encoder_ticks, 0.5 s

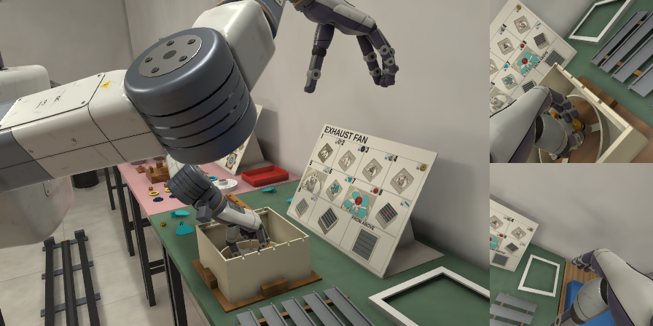R joints 100 29 -66 87 -114 98 -129, 622 -123 1260, 0 0 -100, 100 0 0, 96, tips 15 -12 123, 21 106 124, 4 106 125, -13 107 122, -28 104 102. L joints 61 34 -92 119 20 -88 87, 472 83 864, 4 8 -100, -100 1 -4, 22, tips 15 -28 124, 24 -65 126, 6 -65 125, -10 -41 65, -22 -39 58. Torso joints 732. Base. Camera 353 -762 1346, 14 95 -29, 98 -17 -8
3189,2376,1301,3032,750,3169,579,96,15,-12,123,21,106,124,4,106,125,-13,107,122,-28,104,102,2738,2440,1001,3407,2280,1050,3034,22,15,-28,124,24,-65,126,6,-65,125,-10,-41,65,-22,-39,58,732,0,0,2048

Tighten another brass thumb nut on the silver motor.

3190,2376,1301,3032,751,3169,578,96,15,-12,123,21,106,124,4,106,125,-13,107,122,-28,104,102,2705,2326,1036,3334,2281,809,3204,22,15,-28,124,24,-65,126,6,-65,125,-10,-40,66,-21,-39,60,731,0,0,2048
